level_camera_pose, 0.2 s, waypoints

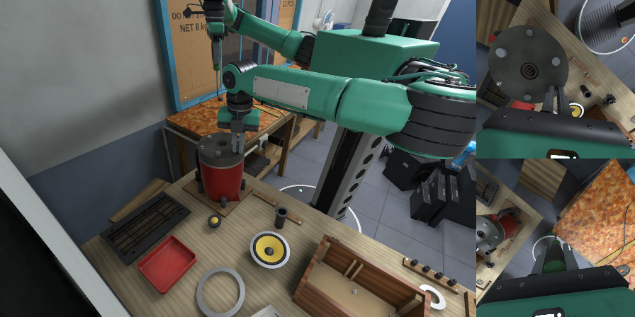R -78 201 876, 0 100 0, -22 0 97, 29. L 13 368 531, 0 100 0, 99 0 -15, 8. Base. Camera 602, 2 61 79, 100 -4 0
R481550469500600500478500597029 L503592383500600500599500485008 B500500500

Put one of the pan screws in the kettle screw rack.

R481550469500600500478500597000 L503591383500600500599500484000
